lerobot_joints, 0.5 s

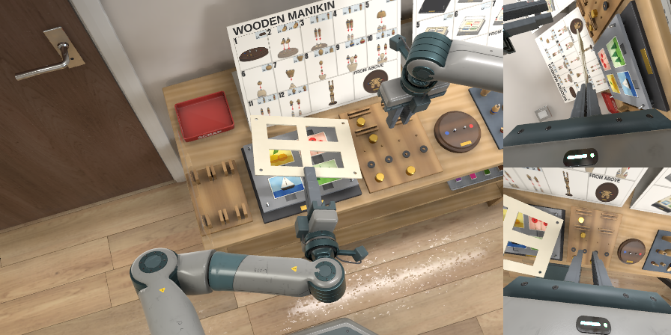R joints 103 44 -108 98 98 -80 51, 629 -274 168, 0 0 -100, 1 -100 0, 22. L joints 58 16 -94 131 -16 -104 -18, 567 -42 157, 93 -19 -31, -26 25 -93, 2. Torso joints 665. Base. Camera 218 136 1233, 35 -5 -94, -28 -96 -5
{"right_j1.pos": 102.9, "right_j2.pos": 43.9, "right_j3.pos": -108.0, "right_j4.pos": 97.9, "right_j5.pos": 98.1, "right_j6.pos": -79.9, "right_j7.pos": 51.3, "right_grip.pos": 17, "left_j1.pos": 57.7, "left_j2.pos": 16.1, "left_j3.pos": -93.6, "left_j4.pos": 130.7, "left_j5.pos": -16.2, "left_j6.pos": -103.6, "left_j7.pos": -18.3, "left_grip.pos": 2, "t1.pos": 664.6, "forward.pos": 0.0, "left.pos": 0.0, "turn_left.pos": 0.0}

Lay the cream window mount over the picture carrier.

{"right_j1.pos": 102.7, "right_j2.pos": 43.9, "right_j3.pos": -108.1, "right_j4.pos": 97.7, "right_j5.pos": 98.0, "right_j6.pos": -79.7, "right_j7.pos": 51.2, "right_grip.pos": 17, "left_j1.pos": 37.7, "left_j2.pos": 11.2, "left_j3.pos": -93.8, "left_j4.pos": 112.1, "left_j5.pos": -50.8, "left_j6.pos": -99.5, "left_j7.pos": -6.3, "left_grip.pos": 0, "t1.pos": 666.4, "forward.pos": -0.1, "left.pos": 0.1, "turn_left.pos": 0.0}
